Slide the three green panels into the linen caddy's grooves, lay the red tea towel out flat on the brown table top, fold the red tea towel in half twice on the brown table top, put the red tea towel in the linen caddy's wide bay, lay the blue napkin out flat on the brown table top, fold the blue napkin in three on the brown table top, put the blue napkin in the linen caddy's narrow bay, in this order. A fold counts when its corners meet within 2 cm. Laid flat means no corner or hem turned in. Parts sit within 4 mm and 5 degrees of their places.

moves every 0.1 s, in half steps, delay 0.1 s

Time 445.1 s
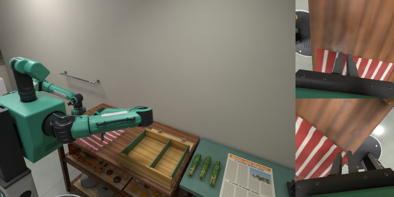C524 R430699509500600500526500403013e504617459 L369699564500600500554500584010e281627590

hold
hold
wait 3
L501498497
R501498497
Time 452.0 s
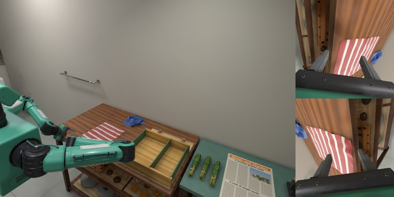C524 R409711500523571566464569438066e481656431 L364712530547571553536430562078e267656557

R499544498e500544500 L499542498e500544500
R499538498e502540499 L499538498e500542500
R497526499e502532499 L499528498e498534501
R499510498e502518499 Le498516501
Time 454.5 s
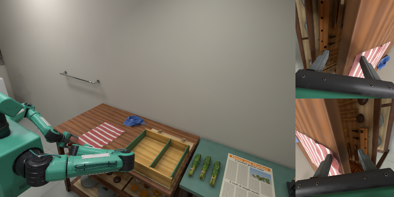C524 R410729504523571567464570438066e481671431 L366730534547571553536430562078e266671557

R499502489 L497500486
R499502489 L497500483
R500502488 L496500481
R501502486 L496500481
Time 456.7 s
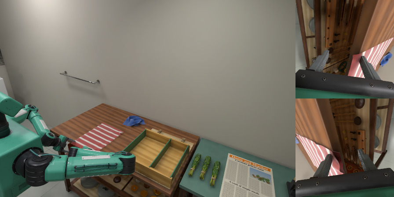C524 R411729497523571567464570438066e482671426 L364730523547571553536430562078e272675556

R500492500 L502488503
R500494500500500500492 L502488503500500500486
R503492501 L502490503
R504494502498500501492 L503492505500500500490
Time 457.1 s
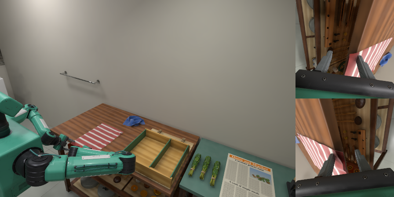C524 R411727498523571567464570438050e482670426 L364728524547571552536431562060e272673557

R502492503 L504490507
R502494503500500500492 L503492505500500500491
R502492503e502488503 L503490505
R502494503500500500493 L503492505500500500491
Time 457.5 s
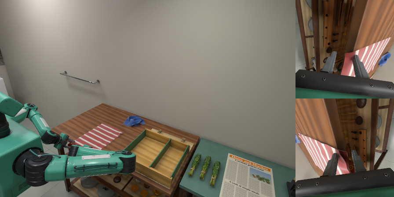C524 R412726498522571567464570438035e483669426 L365726525547571552536431562041e271672557

R503492505 L503490505
R503494505500500500492 L503492505500500500491
R502492503 L503492505
R502494503500500500490 L503492505500500500490
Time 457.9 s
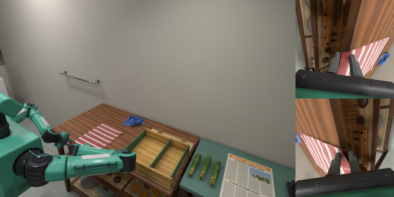C524 R412725500523571567464570438020e483667426 L366725526547571552536431562023e271671557

R503492505500500500490 L503490505
R502496503 L503494505
R501496502500500500503
L500496500
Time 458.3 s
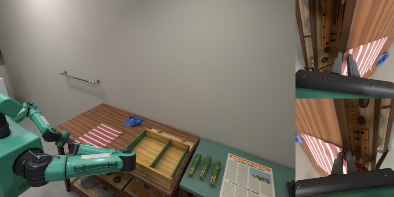C524 R413723501523571567464570438010e483666426 L367723528547572552537431562013e271670557

hold
R497498499500500500487 L499498498502500499493
L499500498500500500493
L499500498500500500495e503494501
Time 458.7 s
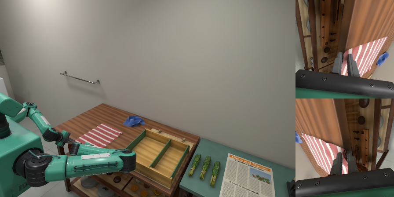C524 R413723501523571567464570438006e483666426 L367723528547571552536430562010e271669557

hold
hold
L499504498
L499504498498500501490
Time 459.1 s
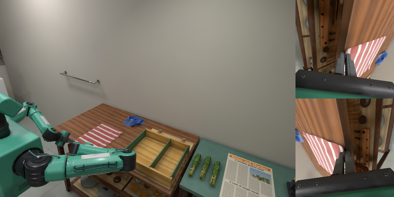C524 R413722501523570567464571439004e483666426 L367723528547570553536430562004e271669558

hold
hold
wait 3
R498504497495500503500 L498502497498500504500
R496502493 L496498493496500505500
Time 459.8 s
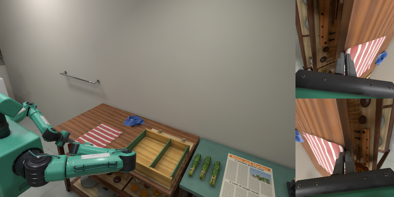C524 R413722501523570567464570439004e483666426 L367722528547570553536430562003e271669558

R495496487491500505500 L494492490493500504500
R493490483488500507500 L492486486490500506500
R489482481486500508500 L487478482486500508500
R486472480486500508500 L486472480486500508500
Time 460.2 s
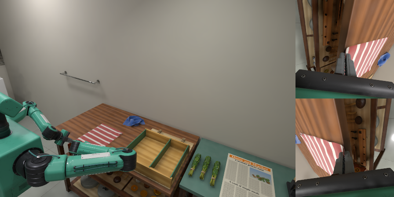C524 R412720499520575563462565434003e484664425 L366720526545575549538435566003e271667558

R487466477484500509500 L486468480484500509500
R487464477484500509500 L488466479485500511500
R488466479484500509500 L488464479485500511500
R490466483483500510500e501462497 L488464479483500510500e499484498
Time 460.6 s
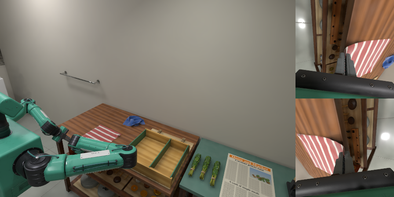C524 R410714494515583554458555428003e484658425 L363714522539583540542445572003e270661558

R491464484481500511500 L490464483481500511500e494464501
R489462485481500511500 L489462485481500511500
R491462484483500510500 L491460484483500510500
R491464484483500510500 L491464484483500510500
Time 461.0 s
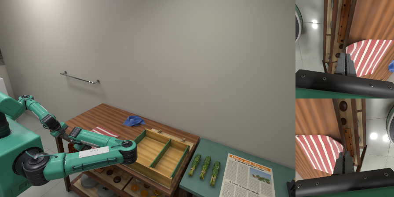C524 R408706491509590543454541421003e484650424 L361706518533590529546458579003e269654558

R492462486481500511500 L492462486481500511500
R492462486481500511500 L492462486481500511500
R492460486484500512500 L490462487483500510500
R490462487484500512500 L490462487484500512500
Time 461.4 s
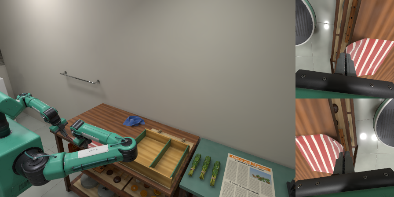C524 R406698488502595530452527417003e484645423 L360698516526595516548473583003e269649558

R491468489484500509500 L491468489485500511500
R495474491488500507500 L494476490488500507500
R496482493491500505500 L496484493493500504500
R497488495495500503500 L497488495495500503500
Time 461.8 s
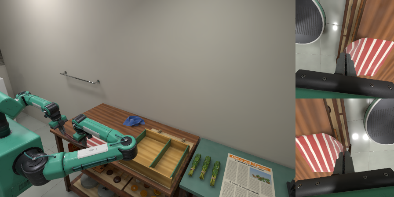C524 R405692486495598521450516415003e484641423 L358692514520598506549484585003e268646558

hold
hold
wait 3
L496500498
hold
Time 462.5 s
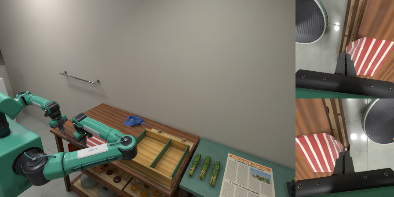C524 R405691486495598519450514414003e484641423 L358691513519598505550486586003e269645558

hold
L499498498
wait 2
R501498502 L501498502
R503498505498500501500 L503498505498500501500
R506496510497500502500 L507496512497500502500
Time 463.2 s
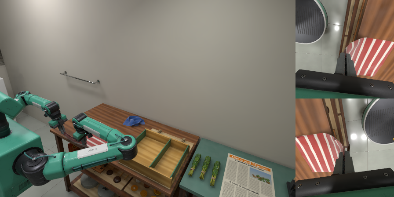C524 R405691486495598519450514414003e484641423 L358691513519598505550486586003e268645558

R510496517495500503500 L511496519495500503500
R517494525493500504500 L517494525493500504500
R519494530491500505500 L519494530491500505500
R522492536491500505500 L522492536491500505500e507498501
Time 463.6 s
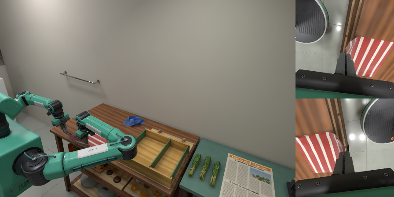C524 R407690490492599515450509414003e484642424 L361690518517599501550490586003e269646558

R524492539490500506500e494498517 L523492540491500505500
R525492541490500506500 L524490542490500506500
R524492542490500506500 L525492541490500506500
R524494542490500506500 L524496539490500506500
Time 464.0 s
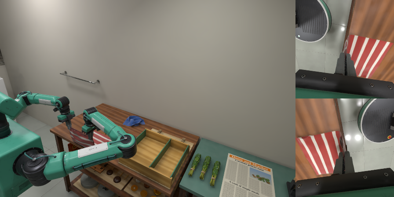C524 R413689499488599508450501414003e483641427 L366689526513599494550499586003e271646558

R524496542490500506500 L524496539490500506500
R524502539490500506500 L524500539488500507500
R522508536488500507500 L524508539488500507500
R523514533488500507500 L523516537489500509500
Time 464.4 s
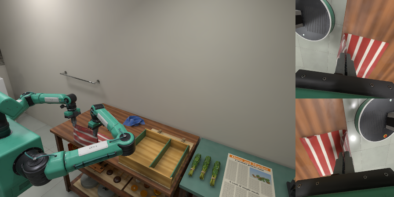C524 R418689508483599499450491414003e481643433 L371689535508599485550509586003e276647559

R523520533486500508500 L522520536489500509500
R522522531486500508500 L523522533486500508500
R522524531486500508500 L523522533486500508500
R519524530488500507500 L523522533486500508500
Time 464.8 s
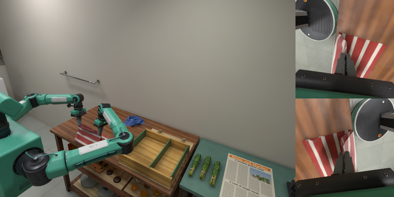C524 R423693515477597489451479415003e478646439 L377693543502597475549521585003e283650559

R519524530486500508500 L521524534488500507500
R519524530486500508500 L521526534488500507500
R519526529486500508500 L520528532486500508500
R519528529488500507500 L519528530486500508500
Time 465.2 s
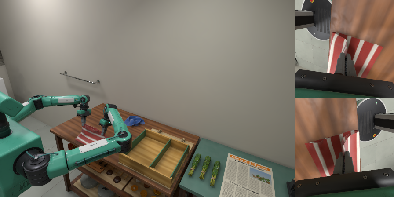C524 R428698522471594479453467418003e475650446 L382698551496594465548532582003e291654558

R516532528488500507500 L519532529489500509500
R515534526488500507500 L517536525491500508500
R514536524488500507500 L514536524490500506500
R516538523488500507500 L514536524488500507500
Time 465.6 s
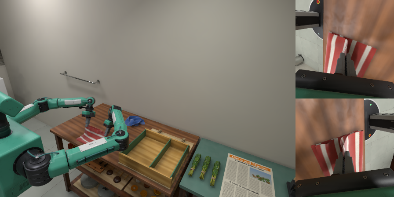C524 R432705529466589470455457422003e470655454 L386706557491590457546543578003e301659557

R513538523490500506500 L513538523488500507500
R512536521490500506500 L512536521490500506500
R512530521491500505500 L511532519490500506500
R510524517493500504500 L509524516492500507500
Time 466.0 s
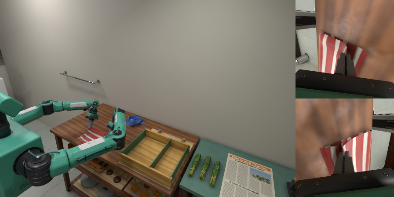C524 R435714534462584463457448426003e464660461 L389714563487585448543552574003e310663554

R509520511493500504500 L507518512496500505500
R504512507 L504512507497500502500
R499506503497500499500 L502508503
R500502500
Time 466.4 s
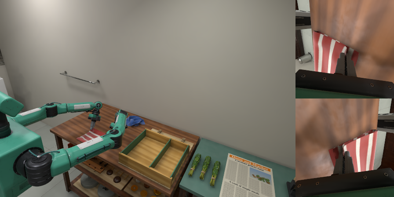C524 R437719537459581459459443429003e458663467 L391718566484581444541557571003e318666551

hold
hold
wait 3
R496496498
hold
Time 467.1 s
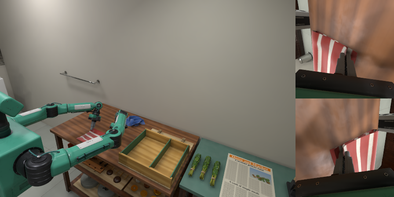C524 R437719538460581458459443429003e458663468 L391719566484581444542557571003e319666551

hold
hold
R498498497500500500514 L496498498500500500515
R497498495500500500511 L495496496500500500512
R496498493 L494496494
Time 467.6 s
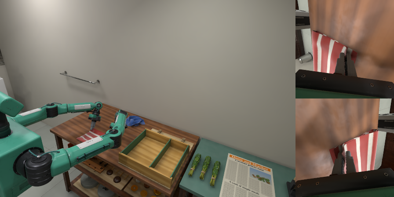C524 R437719538460581458459443429017e458663467 L391719566484581444542557571013e318666551

R496496493500500500505 L496496493500500500504
R496496493 L496496493
hold
hold
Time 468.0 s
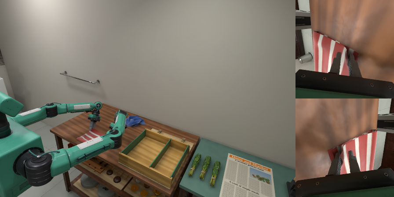C524 R436719537460581458459443429019e459663467 L390719566484581444541557571019e317666551

R498498497 L496498498
R502498495 L493498499
R507498492 L489498504
R516498488 L483498510
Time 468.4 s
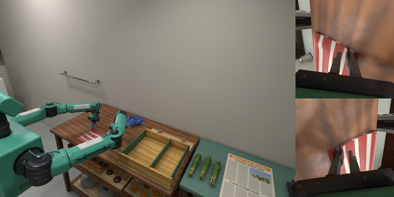C524 R437719536460581458459443429019e459663466 L390719566484581444541557571019e317666552

R522496485 L477498513
R526496485 L474496515
R526496485 L474496515
R521498488 L479496512
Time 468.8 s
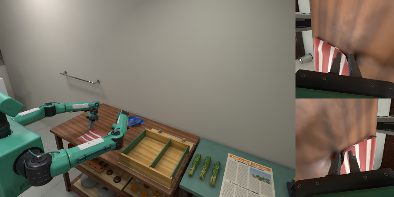C524 R442718534459581458459443429019e461663464 L385718569484581444541557571019e313666553

R511498491e498494501 L487498505500500500504
R505492493502500499500 L491492500502500499500
R501484490505500497503 L491486496505500497500
R499472487512500493500 L487472494512500493500
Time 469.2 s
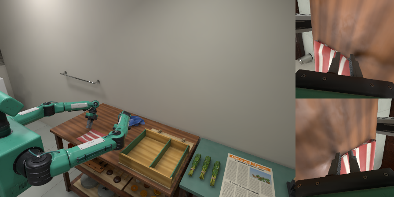C524 R444718532460582459458444429020e463662462 L383718570484582445542556571023e311665554

R499462482517500490504 L482460489517500490504
R493460476521500488500 L480458481521500488500
R486466471523500487504 L481466474523500487504
R481478471524500486500 L483480470524500486500
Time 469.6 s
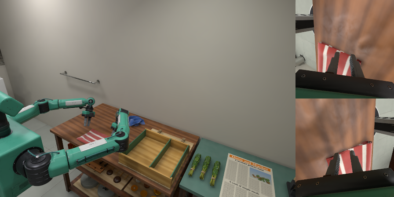C524 R444711528466589470455457422030e470657453 L379710567490589456546543578031e299661557

R478490473524500486504 L486490467523500484504
R475496475524500486500 L488498463523500484500
R472500475524500486505 L488502463524500486504e454490503
R471500473524500486500e520494459 L488502463524500486500
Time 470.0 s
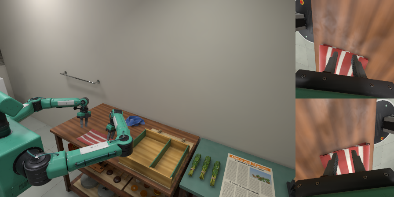C524 R439709523477596487451477416039e477654441 L377709561501596474549523584039e286658559

R470500471524500486504 L487500461523500484505
R470498471524500486500 L487498461523500484500
R471502473524500486504 L486502460523500487503
R472498475524500486500 L489498460524500486500
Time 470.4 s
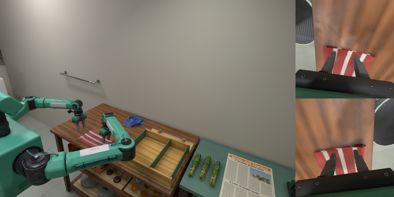C524 R433709517487599505450498414047e482652432 L374709553511599492550502586047e276655559

R471498473524500486504 L489498460523500484505
R471498473524500486500 L489498460523500484500
R473498472524500486504e504494479 L487498461524500486504
R473498472524500486500 L489498460524500486500
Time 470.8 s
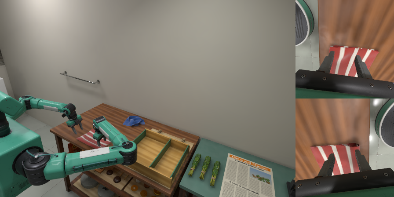C524 R427709512497597523451519415055e484652425 L372709544522597509549481585056e270655558

R471498473524500486504 L487498461524500486504
R471496473524500486500 L487496461524500486500
R471498473523500484504 L487498461524500486504
R473500476523500484500 L488502463523500484500
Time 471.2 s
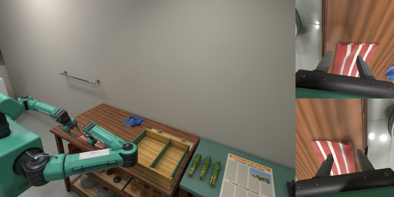C524 R421709506507591541454539421063e485651421 L370709536531591527546461579064e267656558

R474504478524500486506 L490506466523500484505
R480516481524500486500 L492518474524500486500
R485530486524500486504 L495530480524500486505e516528500
R492542493523500487500 L498540488523500487500
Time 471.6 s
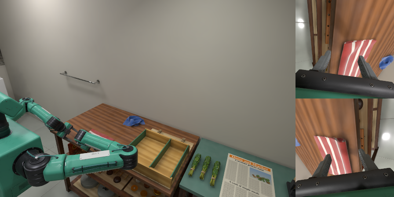C524 R416711502516581556459558429073e485655421 L368712530541581542541442571074e269659558

R496544498519500489500e495540507 L500542496519500489500
R500534500511500491500 L500534500512500493500
R497520499509500495500 L498520501509500495500
R497508499 L499506498
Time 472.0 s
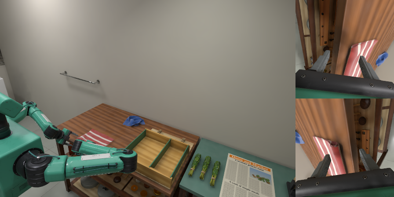C524 R416720502522572566463569438073e484664423 L368720529546572552536431563074e271668558

R499502498502500499505 L498502497502500499504
hold
R499498498500500500497
hold
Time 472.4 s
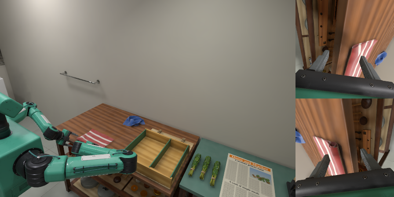C524 R416720502522571567464570438078e484665423 L368721529547571553536430562078e271668558

hold
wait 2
L499498498500500500503
L500498500
L500498500500500500494
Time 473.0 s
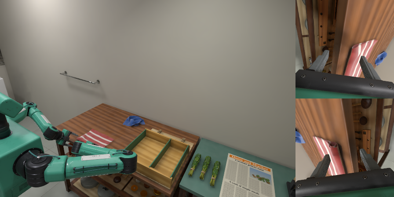C524 R416720501522571567464570438075e484665422 L368721529547571553536430562081e271668558

hold
hold
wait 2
R500500500 L500500500
R501502502498500501504 L501500502498500501505
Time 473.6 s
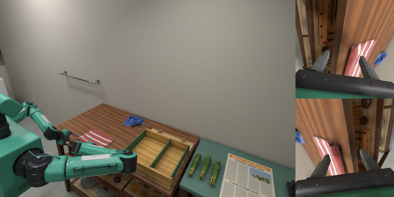C524 R416720501522571567464570438075e484665422 L368720529547571553536430562075e271668558

R502502503497500502500 L502502503497500502500
R503502505495500503507 L503502505497500502504
R504504507495500503500 L504504507495500503500
R505506509495500503505 L503504510493500504505
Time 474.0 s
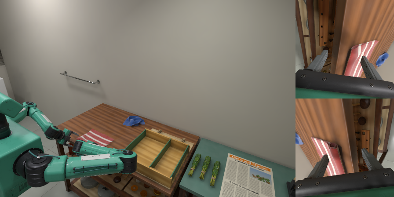C524 R417721503521573565462567436084e484665422 L369721531546573551537432564084e271668558

R502506508493500504500 L502506508493500504500
R502508508495500503500 L503508505495500503500
R503510505497500502500 L504512502497500502500
R503514501 L502514503
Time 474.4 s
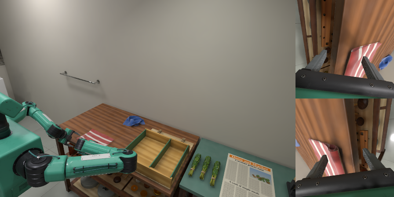C524 R418723505519576562461564433089e484664423 L370723532544576548539436567089e270668558

R501516497 L500516500
R498518497 L499516498e500504500
R495516496 L499516498
R497514495 L499514498
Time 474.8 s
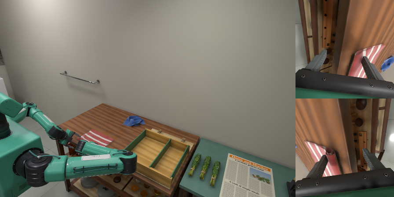C524 R418727505519577561461563433089e484666423 L370727533543577547539437567089e270669557

R498510497 L498512497
R499504498
L499500498
R496500498 L499500498
L498500497
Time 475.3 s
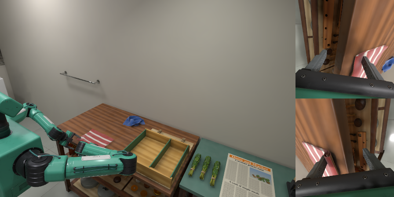C524 R418729504519577561461563433089e484667423 L370729533543577547539437567089e271670557

R497500495 L497500495
R494498490 L495498491
R492498486 L490498487
R491500484 L488498484
